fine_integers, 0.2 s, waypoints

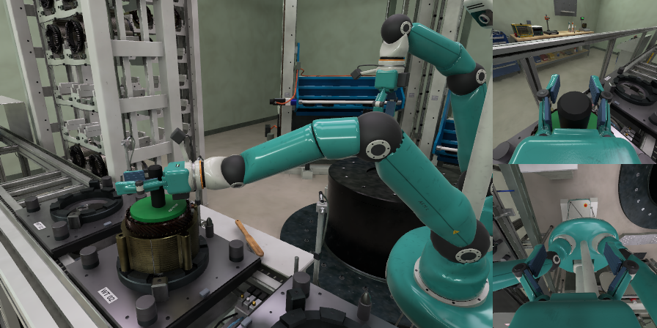R 299 53 1270, 0 0 -100, 0 -100 0, 96. L 615 664 1185, 67 74 -5, 75 -67 -1, 52. Camera 32 948 1430, 62 -71 -33, -75 -66 0
29934,5295,127038,-31413,8,10,9600,61535,66430,118499,-17776,-7852,-16761,5245

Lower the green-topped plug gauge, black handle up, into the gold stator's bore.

30009,5302,127041,-31415,6,4,9600,61239,66082,118261,-17872,-7882,-16744,6743
